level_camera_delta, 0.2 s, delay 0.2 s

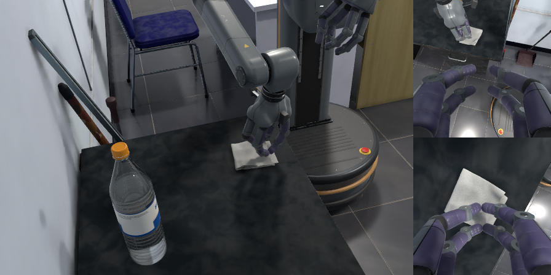R 83 774 928, -14 99 9, 81 6 58, 0, tips 22 -10 174, 22 8 174, -22 9 173, -22 -9 173. L 292 577 1118, -53 82 -23, -40 0 92, 23, tips 22 21 176, 22 -21 176, -22 -21 176, -22 21 176. Camera 817, -6 62 79, 100 10 0

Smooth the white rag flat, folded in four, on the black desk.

R508509500501495501510t500495502i500507502m500505502r500494502 L500500500500500500499t500500500i500500500m500500500r500500500
